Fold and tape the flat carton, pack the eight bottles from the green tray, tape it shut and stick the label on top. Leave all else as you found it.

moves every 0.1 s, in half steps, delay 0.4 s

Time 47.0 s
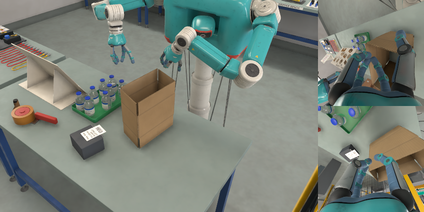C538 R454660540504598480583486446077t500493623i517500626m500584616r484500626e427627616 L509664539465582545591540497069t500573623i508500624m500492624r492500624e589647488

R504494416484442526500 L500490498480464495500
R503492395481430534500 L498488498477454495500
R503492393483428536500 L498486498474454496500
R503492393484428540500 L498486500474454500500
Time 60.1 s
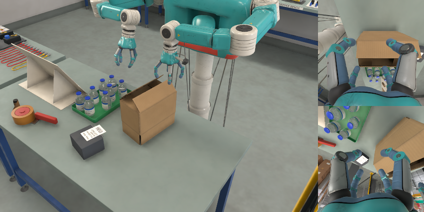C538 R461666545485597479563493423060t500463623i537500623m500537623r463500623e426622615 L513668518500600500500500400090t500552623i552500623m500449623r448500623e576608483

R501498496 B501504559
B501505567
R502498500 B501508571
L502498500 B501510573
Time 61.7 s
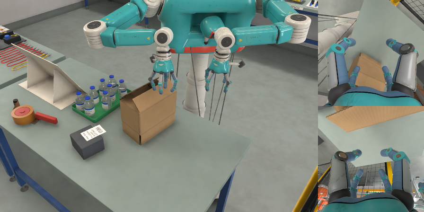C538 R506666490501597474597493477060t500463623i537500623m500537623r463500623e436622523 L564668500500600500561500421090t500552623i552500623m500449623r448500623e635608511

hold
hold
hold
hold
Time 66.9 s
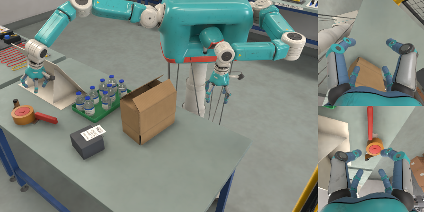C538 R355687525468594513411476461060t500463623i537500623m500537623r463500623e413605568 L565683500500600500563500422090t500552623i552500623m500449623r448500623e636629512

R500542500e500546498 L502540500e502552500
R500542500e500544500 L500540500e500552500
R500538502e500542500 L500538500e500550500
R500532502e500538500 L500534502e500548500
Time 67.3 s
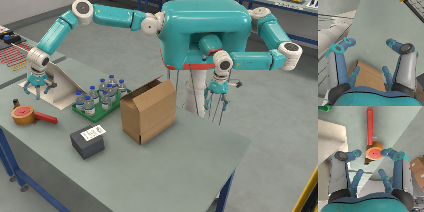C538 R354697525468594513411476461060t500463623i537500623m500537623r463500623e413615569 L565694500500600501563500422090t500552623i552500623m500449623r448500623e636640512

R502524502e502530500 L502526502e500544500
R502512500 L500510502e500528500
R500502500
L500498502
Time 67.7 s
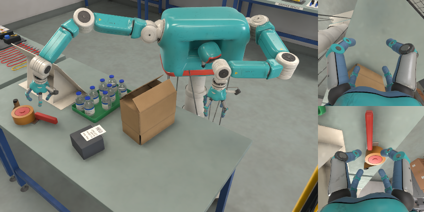C538 R354707525468594513411476461060t500463623i537500623m500537623r463500623e413625568 L565703500500600500563500422090t500552623i552500623m500449623r448500623e636651512

hold
hold
R500506502t500501500i499500500m500499500r501500500
R495536507t500506500i495500500m500494500r505500500
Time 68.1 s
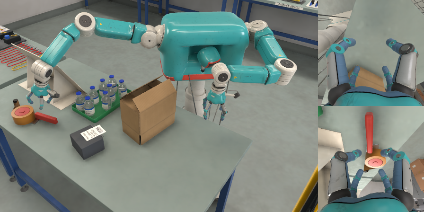C538 R355710525468594513411476461060t500463623i537500623m500537623r463500623e413629568 L565706500500600500563500422090t500552623i552500623m500449623r448500623e636657512

R490566513
R486576514t500505500i495500500m500495500r505500500
R486570512i498500500r502500500
R486558512500498500500t500509497i488500497m500488496r511500497
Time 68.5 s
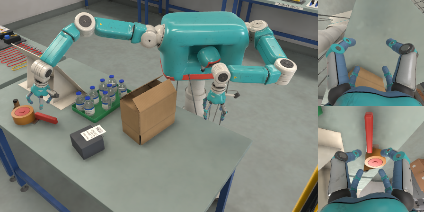C538 R354711525468594513411476461060t500463623i537500623m500536623r463500623e413629568 L565707500500600500563500422090t500552623i552500623m500449623r448500623e636657512

R484550510t500501500i498500500m500499500r502500500
R482542510
R481534509
R481524507
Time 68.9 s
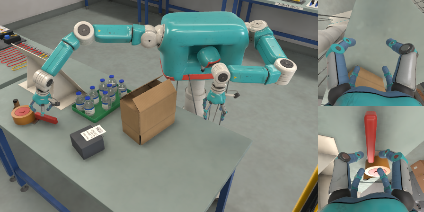C538 R352726527469594514411476461048t500470623i532500623m500531623r468500623e411641568 L565707500500600500563500422090t500552623i552500623m500449623r448500623e636657512

R481516507t500499500
R487506506
R495500503
hold
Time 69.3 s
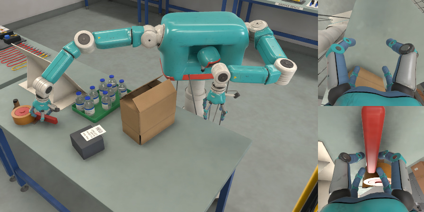C538 R349735529469594513411476460043t500472623i529500623m500528623r471500623e411651566 L565707500500600500563500422090t500552623i552500623m500449623r448500623e636657512

hold
Rt500505500i495500500m500495500r505500500
hold
Rt500505500i495500500m500494500r505500500
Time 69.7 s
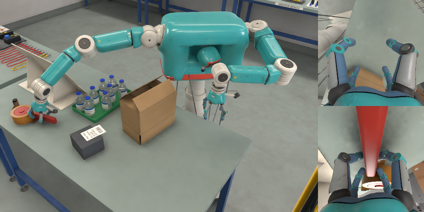C538 R345739530468594513412476460045t500470623i529500623m500529623r470500623e412655565 L565707500500600500563500422090t500552623i552500623m500449623r448500623e636657512

Rt500505500i495500500m500494500r505500500
Rt500505500i495500500m500494500r505500500
Rt500501500i497500500m500499500r502500500
Rt500513494i482500492m500481491r518500492
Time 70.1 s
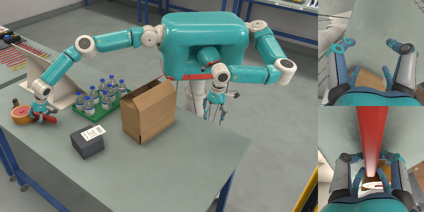C538 R345739530468594513412476460041t500473623i528500623m500527623r472500623e412655565 L565707500500600500563500422090t500552623i552500623m500449623r448500623e636657512

Rt500525485i466500477m500465476r534500477
Rt500532476i458500463m500457462r542500464
Rt500531478i460500466m500459464r541500466
R502486502t500530479
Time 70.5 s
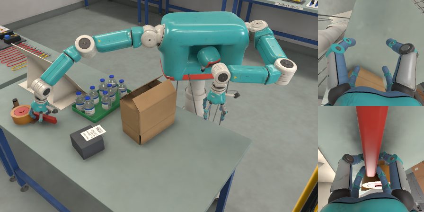C538 R345739530468594513412476460032t500477624i524500624m500523624r476500624e412655565 L565707500500600500563500422090t500552623i552500623m500449623r448500623e636657512

R502466500i461500467
R500434500
R498402502
R500382500
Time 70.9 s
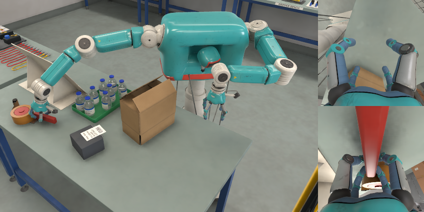C538 R345739530468594513412476460027t500480622i520500622m500520623r479500622e412655565 L565707500500600500563500422090t500552623i552500623m500449623r448500623e636657512

R505372497500500500500
R516378488501496496500
R531388480501494494500
R547394468499490490500
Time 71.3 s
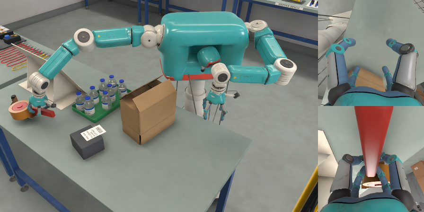C538 R345727530469594513411477460026t500481621i520500621m500520623r479500622e411645568 L565707500500600500563500422090t500552623i552500623m500449623r448500623e636657512

R560402460500486486500
R569408453500484484500
R573414452501484482500
R578420450499482482500
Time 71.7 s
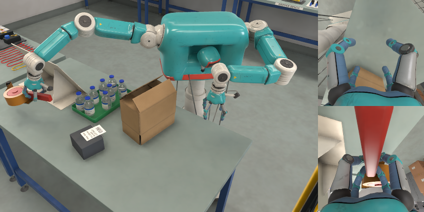C538 R349702528472595513412480458026t500481621i520500621m500520623r479500622e414627569 L565707500500600500563500422090t500552623i552500623m500449623r448500623e636657512

R582432447498480484500
R588448446498478484500
R593464442499476482500t500528480i461501468r541501465
R597474443498474484500
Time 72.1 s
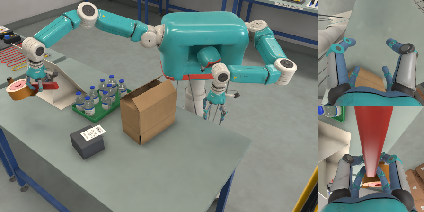C538 R364682518484598510415491448026t500481621i520500621m500520623r479500622e417617569 L565707500500600500563500422090t500552623i552500623m500449623r448500623e636657512

R603482442498472484500e486556470
R605484442498470486500e493554463
R607488444496470487500t500528481i461501469m500458463r541501465e498550457
R608492449496468487500e504542458
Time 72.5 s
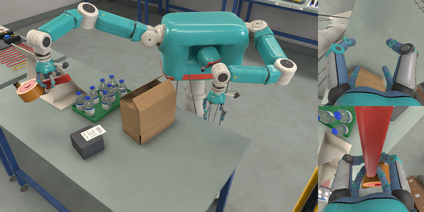C538 R383671506497600507424502435026t500481621i520500621m500520623r479500622e416620567 L565707500500600500563500422090t500552623i552500623m500449623r448500623e636657512

R612492451493466489500e508526455
R614492453493466491500e512512457
R615494458493464491500e514512456
R616496462491462493500e517514454
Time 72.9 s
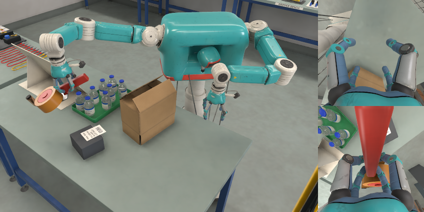C538 R403669494506600507439509421026t500481621i520500621m500520623r479500622e414632560 L565707500500600500563500422090t500552623i552500623m500449623r448500623e636658512

R618496466491460495500e521512450
R619494472488458496500e523506453
R620494477486458500500e525510453
R617494484484456502500e530516448
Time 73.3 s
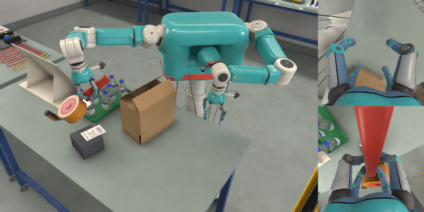C538 R428668483513599506462510408026t500481621i520500621m500520623r479500622e417636549 L565707500500600500563500422090t500552623i552500623m500449623r448500623e636657512

R618494492483452504500e534518446
R621494499479450505500e533506454
R622494507475450509500i461501469m499458463r541501465e534488458
R617488518472450512500i461501469m499458463r541501465e536492459
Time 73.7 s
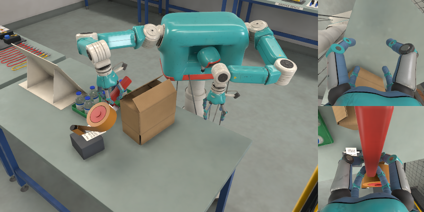C538 R458668475515599502497503400026t500481621i520500621m500520623r479500622e422639537 L565707500500600500563500422090t500552623i552500623m500449623r448500623e636658512

R615480528469446516500i461501469m499458463r541501465e543496454
R608470535467446518500t500528482i461501469m499458463r541501464e547482456
R599460540465450517500i461501469m499458463r541501464e547456464
R574462537470462514500i461502469m499458463r541501464e538460475
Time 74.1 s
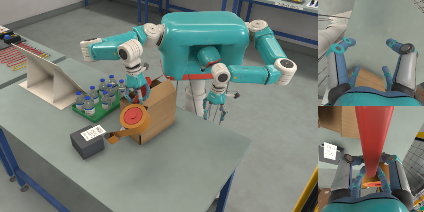C538 R484669474511599493534490406026t500481621i520500621m500520623r479500622e430640526 L565707500500600501563500422090t500552623i552500623m500449623r448500623e636657512

R539474522483480508500i461502469m499458462r541501464e520478487
R513488510494492503500i461502469m499458462r541501464
Ri461502469m499458462r541501464
R502494502496500499500i461502469m499458462r541502464
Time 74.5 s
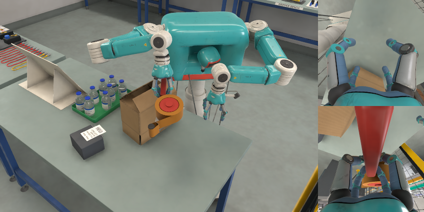C538 R505665479505597476566479428026t500481621i520500621m500520623r479500622e440635516 L565707500500600501563500422090t500552623i552500623m500449623r448500623e636658512

Ri461502469m499458462r541502464
Ri461502469m499458462r541502464
R498492502i461502469m499458462r541502464 L500494502
R498482502i461502469m499458462r541502464e498494500 L500486502e500492502
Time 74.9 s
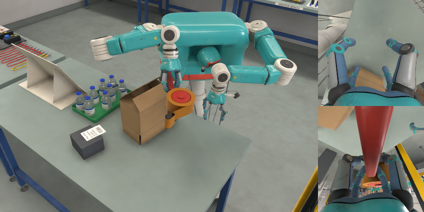C538 R513661483503594467577477440026t500481621i520500621m500520623r479500622e443632514 L565707500500600500563500422090t500552623i552500623m500449623r448500623e636658512

R499468504i461502469m499458462r541502464e500482498 L500472502e500480502
R501458504i461502469m499458462r541502464e500470500 L500460502e500470502
R501450504i461502470m499458462r541502464e502466500 L499452504e500464502
R500446502i461502470m499458462r541502464e502462498 L500448502e498460502
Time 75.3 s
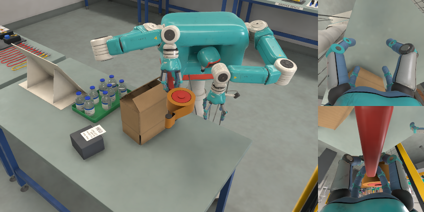C538 R513661483503594466577476440026t500481621i520500621m500520623r479500622e443632514 L565706500500600500563500422090t500552623i552500623m500449623r448500623e636657512

R500448502i461502470m499458462r541502464e500460500 L500450502e498460502
R499450504496500499500i461502470m499458462r541502464e500460500 L499454504e500460502
R499450504i461502470m499458462r541502464e500460500 L499454504e500460502
R499450504i461502470m499458462r541502464e500458500 L500452502e500458502
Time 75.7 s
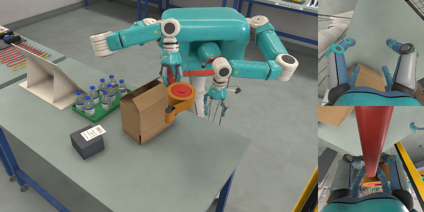C538 R513653483503594466576476440026t500481621i520500621m500520623r479500622e444626514 L565699500500600500563500422090t500552623i552500623m500449623r448500623e636651513

R500448502i461502469m499458461r541502463e500456500 L500450502e500458500
R502454502t500527482i461502469m499458461r541502463e500460500 L500456502e500462500
R501458504i461502470m499458462r541502464e500466500 L502460502e500466500
R499462504i461502470m499458462r541502464e500470500 L502464502e500468502
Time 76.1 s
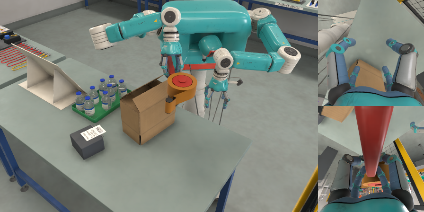C538 R513642483503594466576476440026t500481621i520500621m500520623r479500622e444618514 L565688500500600500563500422090t500552623i552500623m500449623r448500623e636642513

R499456504i461502470m499458462r541502464e500464500 L499460504e500464502
R499454504i461502470m499458462r541502464e500460500 L499456504e500462502
R499454504t500527483i461502470m499458462r541502464e500460500 L500456502e500460502
R500462502i461502470m499458461r541502463e498464500 L500464502e500464502
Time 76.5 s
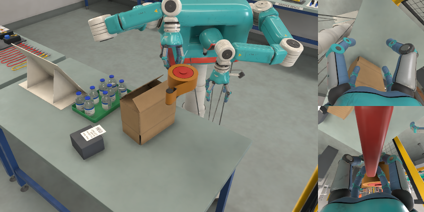C538 R513633483503594466576476440026t500480621i520500621m500520623r479500622e445609513 L565679500500600500563500422090t500552623i552500623m500449623r448500623e636634513

R500472502i461502470m499458461r541502463 L500476502e500478502
Ri461502470m499458461r541502463
Ri461502470m499458461r541502463
Ri461502470m499458461r541502463
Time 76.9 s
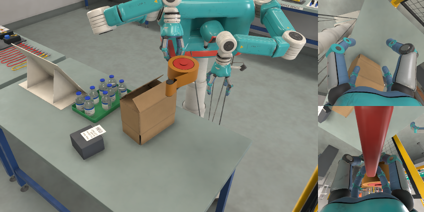C538 R513625483503594466576476440026t500480621i520500621m500520623r479500622e445601513 L565671500500600500563500422090t500552623i552500623m500449623r448500623e636625513

Ri461502470m499458461r541502463
Ri461502470m499458461r541502463
Ri461503470m499458461r541502463 B500500499
Ri461503470m499458461r541502463 B499500494
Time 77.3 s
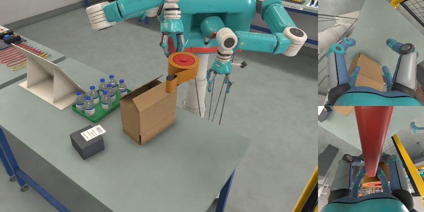C538 R513622483503594466577476440026t500480621i520500621m500520623r479500622e445598513 L565668500500600500563500422090t500552623i552500623m500449623r448500623e636623514

Ri462503470m499458461r541502463 B499500483
Ri462503470m499458461r541502463 B498500470
Ri462503470m499458461r541502463 B496499459
Ri462503471m499458461r541502463 B496498450
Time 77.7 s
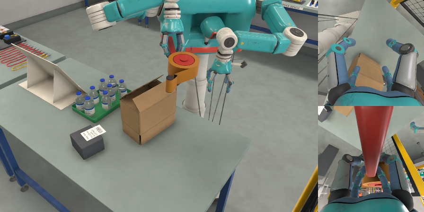C538 R513622483503594466577476440026t500480621i520500621m500520623r479500622e445598513 L565668500500600500563500422090t500552623i552500623m500449623r448500623e635622514

R499494506i462503471m499458461r541502463 L499496504 B496496441
Ri462503471m499458461r541502463 B495494433
R498496500498500498500i462503471m499458461r541502463 L498498500 B494492427
R499494504i462503471m499458461r541502463 B494490422
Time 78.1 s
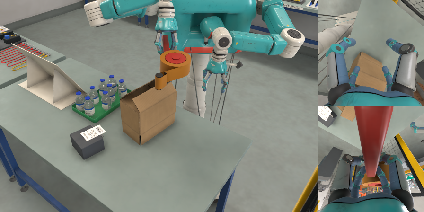C538 R505622487500594466572476435026t500480621i520500621m500520623r479500622e440598523 L559668500500600500557500418090t500552623i552500623m500449623r448500623e630622509

Ri462503471m499458461r541502463 B493487420
Rt500526484i462503471m499458461r541502463 B492485420
Ri462503471m499458461r541502463 B492482420
R500494502i462503471m499458461r541502463 B492480422
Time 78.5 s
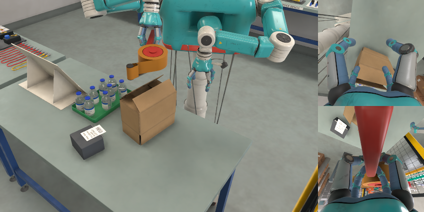C538 R489622501494594466558476423026t500480621i520500621m500520623r479500622e431598548 L544668504500600500541500409090t500552623i552500623m500449623r448500623e616622499

Ri462503471m499458461r541502463 B493477430
Ri462503471m499458460r541502462 B493474438
Ri462503471m499458460r541502462 L500498500 B493471450
R504494499i462503471m499458460r541502462 B493469461
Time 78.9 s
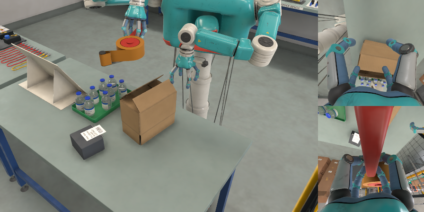C538 R473622520487594468540475412026t500480621i520500621m500520623r479500622e426598579 L527668510500600500519500402090t500552623i552500623m500449623r448500623e595622490

Ri462503471m499458460r541502462 B494467471
R502494500i462503471m499458460r541502462 B495466482
Ri462503471m499458460r541502462
R504494501i462503471m499458460r541502462 L504496501
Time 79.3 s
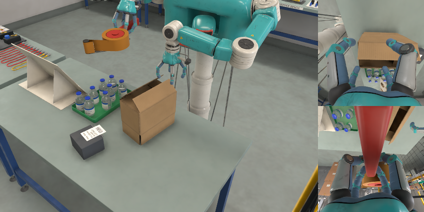C538 R462622537482594471523475406026t500480621i520500621m500520623r479500622e427598604 L514668518500600500501500400090t500552623i552500623m500449623r448500623e578622486

Ri462503471m499458460r541502462
Ri462503471m499458460r541503462
Ri462503471m499458460r541503462
Ri462503471m499458460r541503462
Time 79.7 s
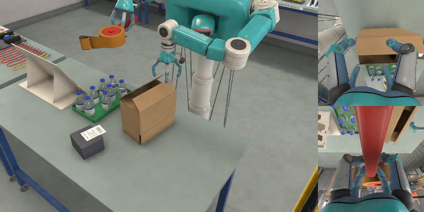C538 R459622542480594472518475405026t500480621i520500621m500520623r479500622e429598611 L510668521500600500496500400090t500552623i552500623m500449623r448500623e573622485

Ri462503472m499458460r541503462
Ri462503472m499458460r541503462
Ri462503472m499458460r541503462
Ri462503472m499458460r541503462
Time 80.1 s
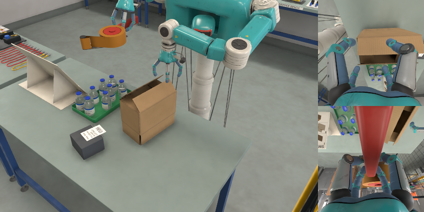C538 R460622543480594472518475405027t500480621i520500621m500520623r479500622e429598611 L511668521500600500496500400090t500552623i552500623m500449623r448500623e573622485

R501494490491510491500i462503472m498458460r541503462e499494508 L501498504 B500500500
R497496463476530470500t500526485i462503472m498458460r541503462e495502520 L501500504
R492498442468544453500i462503472m498458460r541503462e496518516 L499502508500498500500
R493498438468548443500i462503472m498458460r541503462e497540506 L501502508
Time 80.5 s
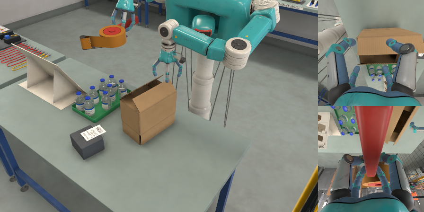C538 R460622543480594472518475405026t500480621i520500622m500520623r479500622e429598611 L511668521500600500496500400090t500552623i552500623m500449623r448500623e573622485

R493496436470548439500i462503472m498458460r541503462e498556498 L503502508e500504502
R495498437476546438500i462503472m498458460r541503462 L503502508500498500500
R495500435481544435500i462503472m498458460r541503462 L501502508
R493500434485542431500i462503472m498458460r541503462 L501502508
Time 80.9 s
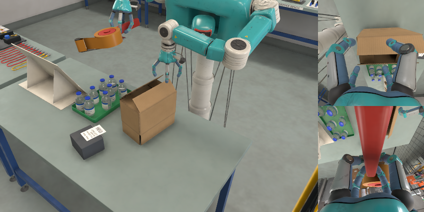C538 R459622535493592463493462408027t500480622i520500622m500520623r479500622e429599614 L510668522500600500496500400090t500552623i552500623m500449623r448500623e572623486

R493498436490540430500i462503471m498458459r541503461 L501502508500498500500
R495498437494536430500i462503471m498458459r541503461 L501502508
R495498437498530429500i462503471m498458459r541503461 L501502506500498502500
R493500436500528425500i462503472m498458459r541503461 L501502508
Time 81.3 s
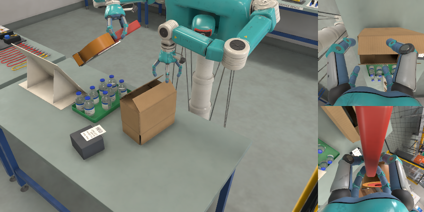C538 R458623520519582446444464426027t500480622i520500622m500520623r479500622e429611612 L511670523500600500498500400090t500552623i552500623m500449623r448500623e572623486

R495502439504524428500i462503472m498458459r541503461 L501502508500498500500
R494500441508518430500i462503472m498458459r541503461 L501502508
R497498453508512443500i462503471m498458459r541503461 L503500506
R500496474504506468500i462503471m498458459r541503461
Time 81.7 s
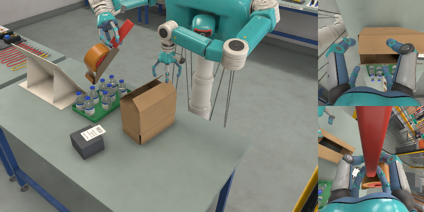C538 R457623505543562434416502446027t500480622i520500622m500520623r479500622e432622606 L510671524500600500499500400090t500552623i552500623m500449623r448500623e572624487

R503496492502502488500i462503472m498458459r541503461 L501498504
R502494500i462504472m498458459r541503461
Ri462504472m498458459r541503461
Ri462504472m498458459r541503461
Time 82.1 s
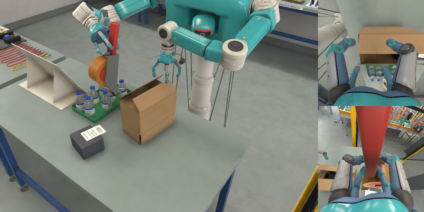C538 R456623492560539430422548460027t500480622i520500622m500520622r479500622e439629596 L510672525500600500500500400090t500552623i552500623m500449623r448500623e571625487

Ri462504472m498458459r541503461
Ri462504472m498458459r541503461
Ri462504472m498458459r541503461
R503494506i462504472m498458459r541503461 L503496505
